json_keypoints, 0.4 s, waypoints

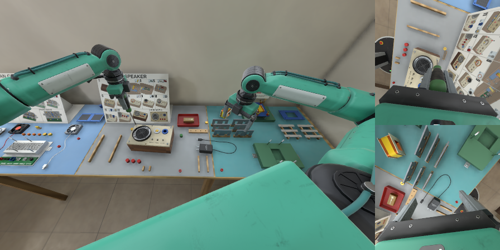R 425 -373 185, 0 0 -100, -94 -34 0, 110. L 664 87 229, 1 4 -100, 97 -24 0, 29. Base. Head -20 49. Camera 129 -29 612, 62 -23 -75, -34 -94 0
{"right": {"points": [424.2, -373.6, 304.5, 485.7, -351.1, 184.8, 363.5, -395.4, 184.3]}, "left": {"points": [662.5, 81.5, 349.3, 687.4, 80.9, 229.4, 640.1, 92.8, 229.4]}, "base": [0.0, 0.0, 0.000], "head": [-0.351, 0.849]}

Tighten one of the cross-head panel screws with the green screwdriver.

{"right": {"points": [423.9, -373.8, 304.6, 485.5, -351.3, 184.9, 363.2, -395.6, 184.3]}, "left": {"points": [662.3, 81.8, 339.0, 673.3, 84.4, 219.2, 654.1, 89.9, 219.2]}, "base": [0.1, 0.0, 0.000], "head": [-0.352, 0.849]}
